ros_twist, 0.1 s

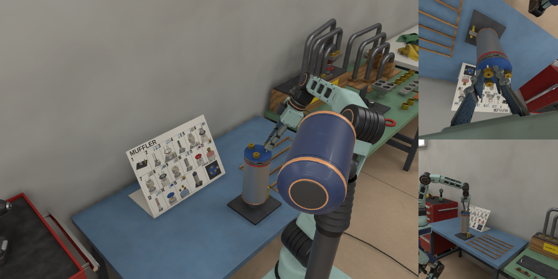R 393 -281 328, 32 27 -91, -65 76 -1, 23. Base. Camera -304 685 1144, 60 -56 -57, -68 -73 0

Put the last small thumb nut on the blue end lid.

twist: {linear: {x: 0.002, y: 0.001, z: -0.037}, angular: {x: 0.00, y: 0.00, z: 0.00}}
gripper: {position: 0.013}
cmd_vel: {linear: {x: 0.000, y: 0.000}, angular: {z: 0.00}}
